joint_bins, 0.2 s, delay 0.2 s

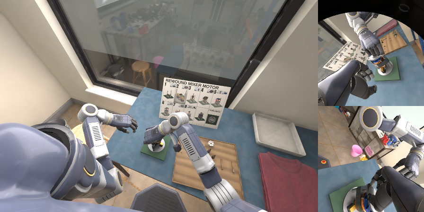R joints -24 27 -22 78 44 -86 -75, 340 149 132, 12 7 -99, -53 85 0, 0, tips 16 39 105, 19 56 107, 7 44 63, -10 42 56, -21 41 51. L joints 48 8 -2 99 52 -114 -89, 349 287 154, 10 -18 -98, -46 87 -21, 19, tips 15 -30 125, 21 -64 125, 4 -65 126, -12 -65 122, -28 -67 109. Torso joints 708. Base. Camera 104 28 764, 60 22 -77, 34 -94 0

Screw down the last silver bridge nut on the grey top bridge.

127 122 129 137 118 135 146 0 128 128 128 128 128 128 128 128 128 128 128 128 128 128 128 128 128 128 128 128 128 128 51 128 128 128 128 128 128 128 128 128 128 128 128 128 128 128 128 128 128 128
